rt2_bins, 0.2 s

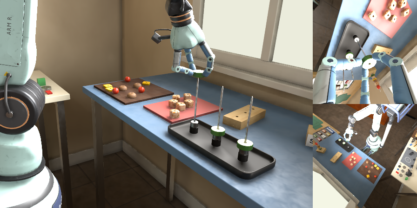R 437 7 204, 35 12 -93, 87 31 37, 34, tips 0 -16 133, 25 14 148, -25 15 147. Base. Camera 108 -740 405, 26 90 -35, 96 -27 3

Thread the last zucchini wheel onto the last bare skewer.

0 127 128 119 128 128 128 221 128 128 128 128 128 128 128 128 128 128 128 128
